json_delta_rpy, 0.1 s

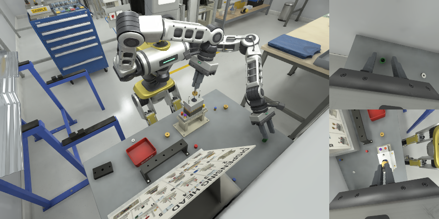R 337 -17 277, 0 -25 -97, -100 1 0, 8. L 637 201 64, 67 0 -74, -1 -100 0, 42. Base. Camera 722 -428 714, -58 36 -73, 57 82 -5

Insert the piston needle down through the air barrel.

{"right": {"position": {"x": 0.0, "y": 0.0, "z": -3.2}, "grip": 0.00}}
